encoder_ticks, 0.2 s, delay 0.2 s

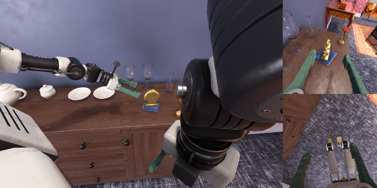R joints 153 -7 -89 112 -75 27 -147, 348 66 1057, 0 0 -100, 0 -100 0, 124. L joints -36 101 42 95 -6 21 79, 664 484 952, 67 -54 -51, -63 -78 0, 87. Torso joints 392. Camera 202 56 1395, 61 51 -60, 64 -77 0
3786,1965,1037,3320,1199,2359,377,124,1636,3201,2520,3131,1984,2291,2950,87,392

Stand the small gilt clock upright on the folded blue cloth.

3786,1965,1037,3319,1199,2359,377,124,1765,3154,2545,3214,1756,2218,2960,90,391
